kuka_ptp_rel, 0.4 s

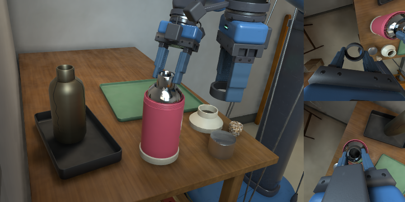R joints -23 19 82 0 -76 0, 601 9 223, 39 17 -91, 40 -92 0, 43. L joints -3 30 77 0 -107 149, 608 186 268, 0 0 -100, -56 -83 0, 54. Torso joints 845. Base. Camera 1001 454 461, -56 -69 -46, -80 60 7

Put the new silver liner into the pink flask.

R: PTP_REL {A1 0.10, A2 -0.22, A3 -0.76, A4 0.05, A5 0.97, A6 -0.11}
R: GRIP(32.9)
L: GRIP(44.0)
